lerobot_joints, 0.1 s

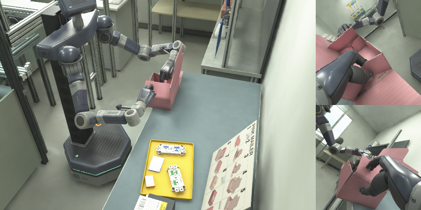R joints 48 49 -44 71 123 -89 -73, 502 -161 950, 8 80 -59, 5 59 80, 60, tips 15 9 125, 23 83 125, 6 85 125, -10 40 66, -21 39 59. L joints 20 61 -37 61 88 -105 -66, 512 74 888, -13 -21 -97, 18 96 -23, 0, tips 17 -41 123, 25 -51 126, 6 -53 126, -10 -42 55, -21 -43 50. Torso joints 465. Base. Camera 931 -1375 1954, -23 73 -64, 95 30 0
{"right_j1.pos": 47.8, "right_j2.pos": 48.8, "right_j3.pos": -43.6, "right_j4.pos": 70.8, "right_j5.pos": 123.1, "right_j6.pos": -89.4, "right_j7.pos": -73.0, "right_grip.pos": 62, "right_thumb_x.pos": 15.0, "right_thumb_y.pos": 9.3, "right_thumb_z.pos": 124.7, "right_index_x.pos": 23.4, "right_index_y.pos": 83.2, "right_index_z.pos": 125.2, "right_middle_x.pos": 6.4, "right_middle_y.pos": 84.9, "right_middle_z.pos": 125.2, "right_ring_x.pos": -10.0, "right_ring_y.pos": 40.0, "right_ring_z.pos": 65.8, "right_little_x.pos": -21.3, "right_little_y.pos": 38.9, "right_little_z.pos": 59.5, "left_j1.pos": 19.8, "left_j2.pos": 61.4, "left_j3.pos": -36.9, "left_j4.pos": 61.4, "left_j5.pos": 88.1, "left_j6.pos": -104.7, "left_j7.pos": -65.9, "left_grip.pos": 0, "left_thumb_x.pos": 17.2, "left_thumb_y.pos": -41.1, "left_thumb_z.pos": 122.9, "left_index_x.pos": 25.1, "left_index_y.pos": -51.2, "left_index_z.pos": 125.9, "left_middle_x.pos": 5.5, "left_middle_y.pos": -53.4, "left_middle_z.pos": 125.6, "left_ring_x.pos": -9.8, "left_ring_y.pos": -42.4, "left_ring_z.pos": 55.2, "left_little_x.pos": -21.4, "left_little_y.pos": -42.9, "left_little_z.pos": 50.5, "t1.pos": 465.3, "forward.pos": 0.0, "left.pos": 0.0, "turn_left.pos": 0.0}

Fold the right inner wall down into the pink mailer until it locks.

{"right_j1.pos": 42.8, "right_j2.pos": 54.3, "right_j3.pos": -45.3, "right_j4.pos": 67.2, "right_j5.pos": 121.1, "right_j6.pos": -90.9, "right_j7.pos": -72.9, "right_grip.pos": 64, "right_thumb_x.pos": 15.0, "right_thumb_y.pos": 9.3, "right_thumb_z.pos": 124.7, "right_index_x.pos": 23.5, "right_index_y.pos": 87.0, "right_index_z.pos": 125.1, "right_middle_x.pos": 6.4, "right_middle_y.pos": 85.3, "right_middle_z.pos": 125.2, "right_ring_x.pos": -10.1, "right_ring_y.pos": 39.9, "right_ring_z.pos": 66.2, "right_little_x.pos": -21.0, "right_little_y.pos": 38.9, "right_little_z.pos": 59.5, "left_j1.pos": 19.8, "left_j2.pos": 60.3, "left_j3.pos": -37.2, "left_j4.pos": 59.0, "left_j5.pos": 87.7, "left_j6.pos": -104.7, "left_j7.pos": -66.3, "left_grip.pos": 0, "left_thumb_x.pos": 21.8, "left_thumb_y.pos": -80.1, "left_thumb_z.pos": 98.3, "left_index_x.pos": 15.9, "left_index_y.pos": -27.2, "left_index_z.pos": 113.0, "left_middle_x.pos": 4.8, "left_middle_y.pos": -33.2, "left_middle_z.pos": 112.8, "left_ring_x.pos": -9.9, "left_ring_y.pos": -42.3, "left_ring_z.pos": 55.8, "left_little_x.pos": -21.3, "left_little_y.pos": -42.3, "left_little_z.pos": 50.9, "t1.pos": 464.2, "forward.pos": 0.0, "left.pos": 0.1, "turn_left.pos": 0.0}
